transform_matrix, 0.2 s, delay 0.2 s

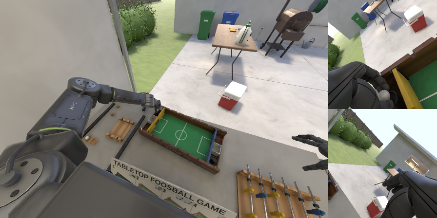R 429 -367 294, 38 14 -91, 86 31 41, 81, tips 13 -10 103, 18 89 104, 3 89 105, -11 90 102, -24 88 86. L 599 264 79, 0 -1 -100, -100 -4 0, 17, tips 13 -24 104, 20 -52 105, 5 -54 106, -8 -35 51, -18 -34 46. Base. Camera 126 28 679, 62 24 -75, 36 -93 0
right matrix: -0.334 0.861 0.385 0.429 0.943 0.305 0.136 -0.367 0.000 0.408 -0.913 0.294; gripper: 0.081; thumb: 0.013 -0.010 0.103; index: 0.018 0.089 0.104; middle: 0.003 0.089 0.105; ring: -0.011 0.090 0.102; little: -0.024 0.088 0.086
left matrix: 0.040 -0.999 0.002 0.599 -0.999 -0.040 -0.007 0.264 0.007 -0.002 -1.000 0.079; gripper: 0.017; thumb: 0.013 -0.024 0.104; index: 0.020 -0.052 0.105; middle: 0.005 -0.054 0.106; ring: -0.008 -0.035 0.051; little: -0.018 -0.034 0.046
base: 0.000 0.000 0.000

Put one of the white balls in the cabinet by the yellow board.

right matrix: -0.334 0.860 0.385 0.429 0.943 0.305 0.135 -0.367 -0.001 0.408 -0.913 0.294
left matrix: 0.040 -0.999 -0.002 0.600 -0.999 -0.040 0.001 0.262 -0.001 0.002 -1.000 0.068; gripper: 0.001; thumb: 0.013 -0.028 0.103; index: 0.019 -0.052 0.105; middle: 0.005 -0.052 0.105; ring: -0.008 -0.034 0.052; little: -0.018 -0.034 0.047
